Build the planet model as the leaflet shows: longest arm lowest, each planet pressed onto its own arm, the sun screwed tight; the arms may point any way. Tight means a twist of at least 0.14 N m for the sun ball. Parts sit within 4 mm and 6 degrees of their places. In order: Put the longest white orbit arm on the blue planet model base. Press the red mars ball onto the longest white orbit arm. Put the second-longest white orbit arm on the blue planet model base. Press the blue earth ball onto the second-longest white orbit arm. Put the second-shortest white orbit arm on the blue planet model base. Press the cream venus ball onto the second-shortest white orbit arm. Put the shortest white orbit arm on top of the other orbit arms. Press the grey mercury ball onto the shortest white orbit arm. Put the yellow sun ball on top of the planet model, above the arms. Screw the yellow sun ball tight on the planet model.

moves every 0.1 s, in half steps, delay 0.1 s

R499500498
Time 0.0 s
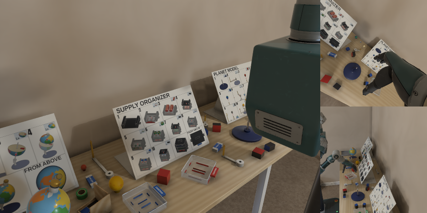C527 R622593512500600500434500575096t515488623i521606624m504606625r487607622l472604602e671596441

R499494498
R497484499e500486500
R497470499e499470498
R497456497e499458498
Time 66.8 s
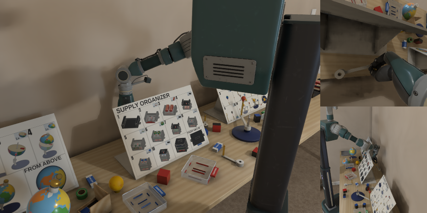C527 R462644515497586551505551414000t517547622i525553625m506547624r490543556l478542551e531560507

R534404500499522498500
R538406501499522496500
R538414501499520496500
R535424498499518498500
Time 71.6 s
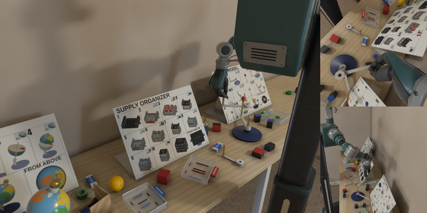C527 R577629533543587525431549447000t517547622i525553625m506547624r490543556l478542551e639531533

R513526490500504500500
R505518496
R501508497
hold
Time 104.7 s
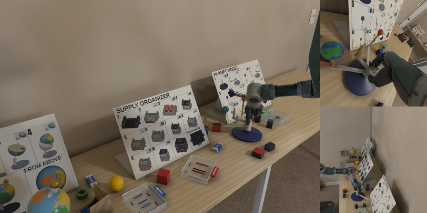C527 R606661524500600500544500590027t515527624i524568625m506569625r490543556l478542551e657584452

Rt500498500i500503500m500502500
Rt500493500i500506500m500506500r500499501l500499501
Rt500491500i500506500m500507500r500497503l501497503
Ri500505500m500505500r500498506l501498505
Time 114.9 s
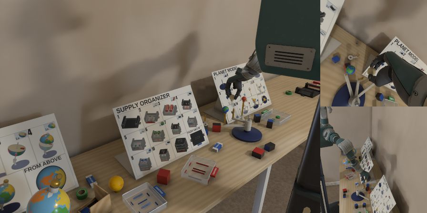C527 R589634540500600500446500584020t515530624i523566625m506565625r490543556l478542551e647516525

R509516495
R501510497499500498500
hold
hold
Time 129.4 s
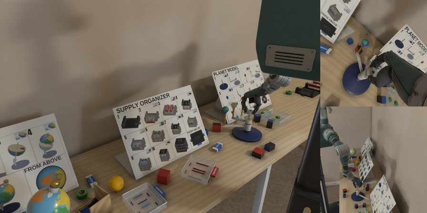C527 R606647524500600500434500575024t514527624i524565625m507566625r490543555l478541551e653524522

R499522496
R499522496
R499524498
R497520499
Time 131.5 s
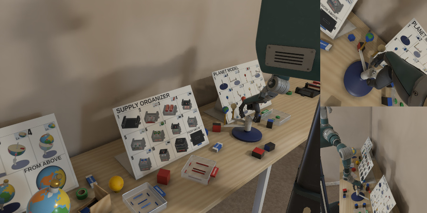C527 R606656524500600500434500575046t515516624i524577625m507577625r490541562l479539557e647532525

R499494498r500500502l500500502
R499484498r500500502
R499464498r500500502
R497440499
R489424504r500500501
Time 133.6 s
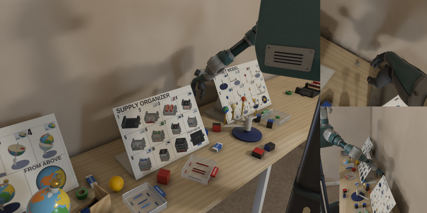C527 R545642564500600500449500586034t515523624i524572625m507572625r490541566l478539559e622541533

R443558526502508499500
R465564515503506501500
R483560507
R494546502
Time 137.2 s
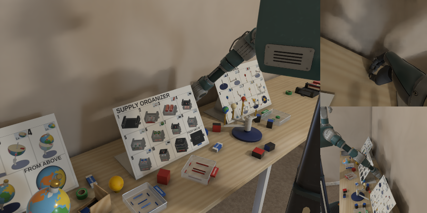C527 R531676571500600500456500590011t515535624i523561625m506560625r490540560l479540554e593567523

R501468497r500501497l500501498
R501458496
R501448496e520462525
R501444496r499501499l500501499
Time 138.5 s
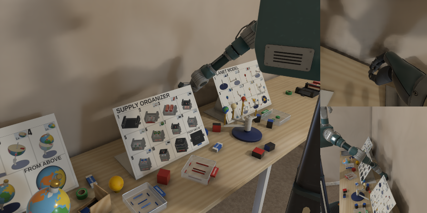C527 R532660571500600500456500590011t515534624i523560625m506560625r490543556l478542551e601556530

R520454496500506500500
R535438491500506500500
R557430480t500512496
R575432466t501514495i499493498m500493497e584442507
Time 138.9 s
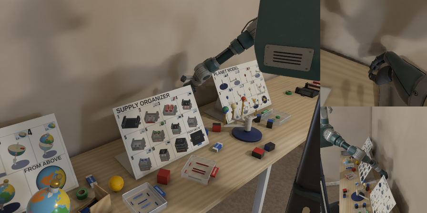C527 R537650571500600500459499591011t515534624i523560625m506560625r490543556l478542551e609550532

R584444455499496498500t501516495i499492498
R586456448499494498500t501516494i499492497m500492496
R588464445498494501500t501517494i498491497m499491496
R590464445498496501500
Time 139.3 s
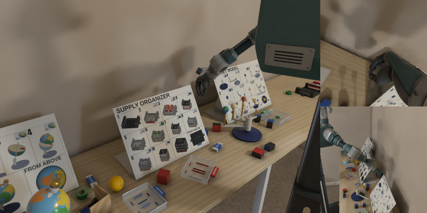C527 R555638561500600501457499590010t514535624i524560625m506560625r490543556l478542551e628538532

R592466444
R593468444
R598474446
R599480448
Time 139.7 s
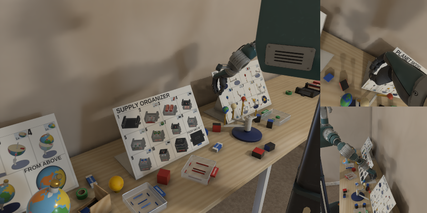C527 R575631550500600500456500590010t514535624i523560625m505560625r490543556l478542551e645528526

R600490450
R598500453e548456464
R599508455t502514495i499492497m500492497
R594512458t501511497i499494498m501494498r500501500
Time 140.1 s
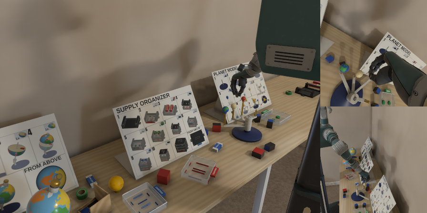C527 R596630540500600500456500590010t514535624i523560625m505560625r490543556l478542551e657517519

R584514461
R572518467
R554522477t502512496
R535524485
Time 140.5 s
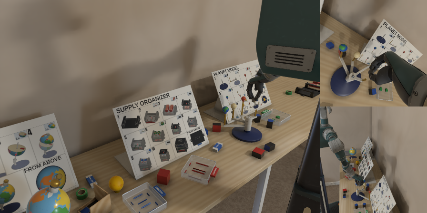C527 R614633533500600500456500590011t514534624i523559625m507560625r490543556l478542551e662512514

R517520493
R503516497
R499510498
hold
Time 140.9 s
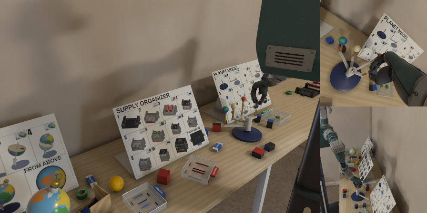C527 R617638531500600500456500590010t514535624i523560625m507560625r490543556l478542551e661514515

hold
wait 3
R496500499
hold
hold
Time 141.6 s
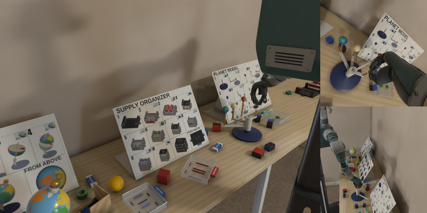C527 R617638531500600500456500590010t514535624i523560625m507560625r490543556l478542551e660514515

hold
R499508498
R499516498
R499520498m499493497
R499518498
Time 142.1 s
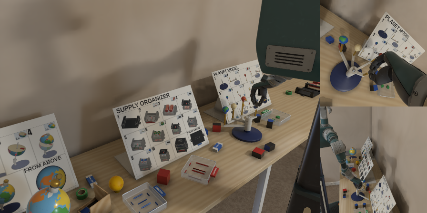C527 R617640531500600500456500590010t514535624i523559625m507560625r490543556l478542551e659516516

R499516498
R499514498
R499512498
R499512498
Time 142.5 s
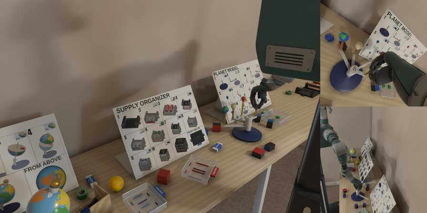C527 R617644532500600500456500590010t514535624i523560625m506560625r490543556l478542551e657519519

R499510498
R499508496
Rt502515495m500492497
Rt503516494i499493497m500491496
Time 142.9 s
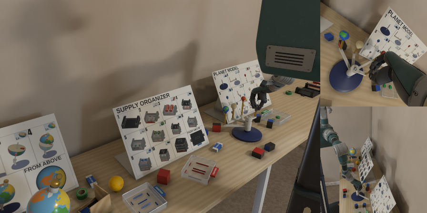C527 R617645532500600500456500590010t514535624i523559625m506560625r490543556l478542551e656521519

R497498497t503518494i499492498
R497492497
R496490495
R497490497i499491497
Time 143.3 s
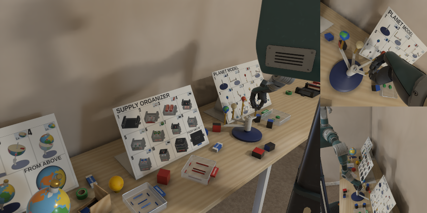C527 R617645532500600500456500590010t515535624i524560625m506560625r490543556l478542551e656520519

hold
hold
Rt501511496i498494498m500493497
hold
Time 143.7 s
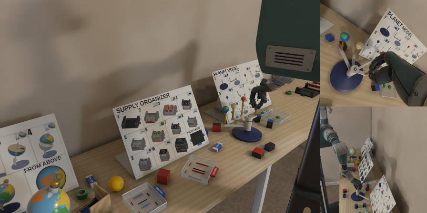C527 R617644531500600500456500590010t515535624i524559625m506560625r490543556l478542551e657519519

hold
R501502497
R501506497t501509497i499496498m500495498
Rt500503499i500499499m500498499
Rt500499500i500501500m500501500
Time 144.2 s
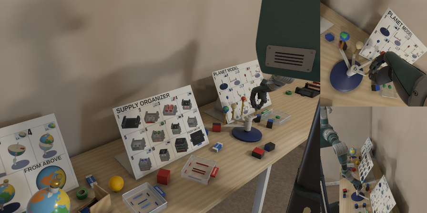C527 R617644531500600500456500590010t515534624i524559625m507559625r490543556l478542551e656520519

Rt500499500i500501500m500501500
Rt500498500i500502500m500502500
Rt500498500i500503500m500503500
Rt500495500i500506500m500506500r500499501l500499501
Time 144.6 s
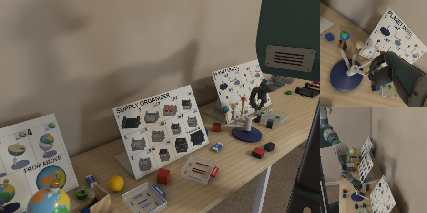C527 R617644531500600500456500590015t515532624i524562625m507562625r490543556l478542551e656520519

Rt500491500i500509500m500509500r500499502l500500503
Rr500498506l500499504
Rr500499504
Rr500499506l501498505
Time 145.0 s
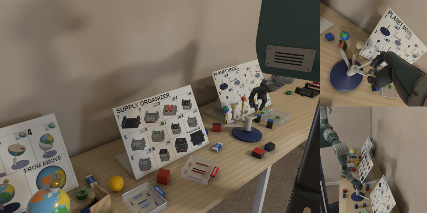C527 R617644531500600500456500590032t515524624i524571625m507571625r490541560l478541555e656520519

Rr500499505l501498503
R499498498r500499503l501499503
R499488498r500500502
R497476497l500500501
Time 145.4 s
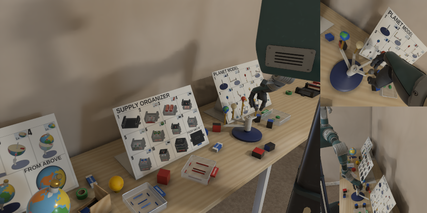C527 R617644531500600500456500590034t515523624i524571625m507571625r490540565l479539559e656520519

R486468494500498500500
R470466491500494500500
R447464485500486500500
R431464482500482500500
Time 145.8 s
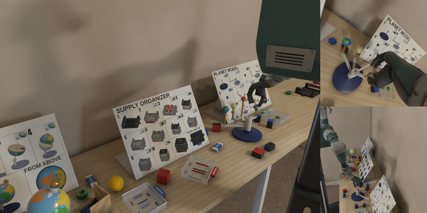C527 R613638530500600500453500588034t515523624i524571625m507571625r490540566l478539559e659516517

R431466482500482500500
R441474485500482500500
R458482488500486500500
R476490491500492500500
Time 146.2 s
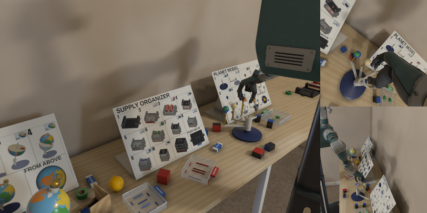C527 R600631527500600500441500581034t515523624i524571625m507571625r490540566l478539559e659514516

R489494493
hold
hold
hold
B500501503
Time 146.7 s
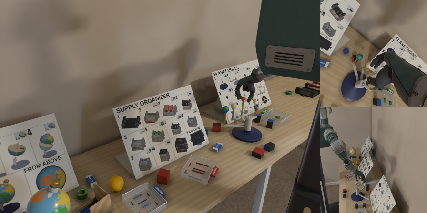C527 R598630526500600500440500580034t515523624i524571625m507571625r490540566l478539559e659514516

B501505512
B501510525
B502515539
B502519551
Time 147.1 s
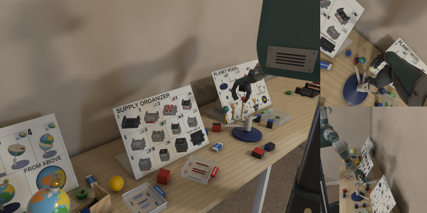C527 R591630525500600500436500577034t515523624i524571625m507571625r490540566l478539559e654514517

B503523561
B502525568
B502527573
B502528576
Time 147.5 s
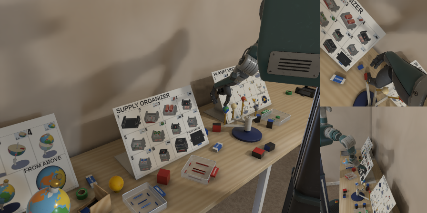C527 R563630514500600500423500564034t515523624i524571625m507571625r490540566l478539559e629514519

B503529576
B503528573
B503526569
B502523562
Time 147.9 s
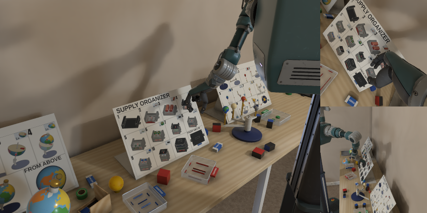C527 R532630495501600500411501545034t515523624i524571625m507571625r490540566l478539559e596514515

B502519552
B501515541
B501510529
B501505515
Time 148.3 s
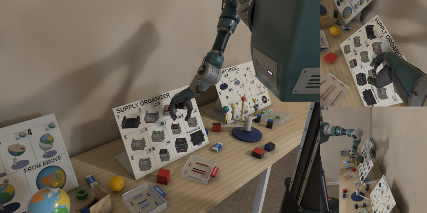C527 R516630480501600500405501531034t515523624i524571625m507571625r490540566l478539559e573514508

hold
hold
hold
R501498496
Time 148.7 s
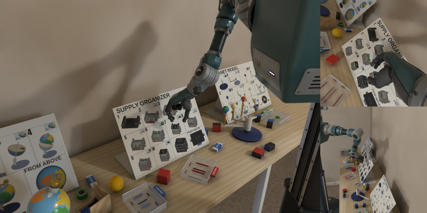C527 R514631479500600500405500530034t515523624i524571625m507571625r490540566l478539559e570514506

hold
hold
hold
hold
R494502494500498500500t500496500i500504500m500504500
